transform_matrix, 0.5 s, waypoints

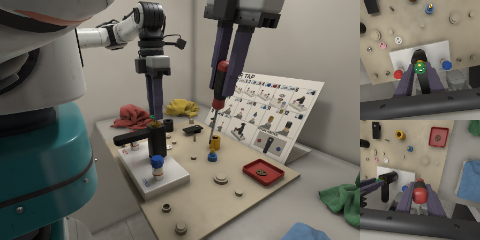R 395 -112 303, 0 21 -98, 0 -98 -21, 29. L 336 98 195, 0 0 -100, -5 -100 0, 30. Base. Camera 117 -397 382, 49 79 -36, 85 -53 -2
right matrix: 1.000 0.002 -0.002 0.395 0.002 -0.977 0.212 -0.112 -0.002 -0.212 -0.977 0.303; gripper: 0.029
left matrix: 0.999 -0.052 -0.005 0.336 -0.052 -0.999 -0.003 0.098 -0.005 0.003 -1.000 0.195; gripper: 0.030
base: 0.000 0.000 0.000

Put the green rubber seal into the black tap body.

right gripper: 0.000
left matrix: 0.999 -0.051 -0.002 0.335 -0.051 -0.999 -0.003 0.098 -0.002 0.003 -1.000 0.187; gripper: 0.024
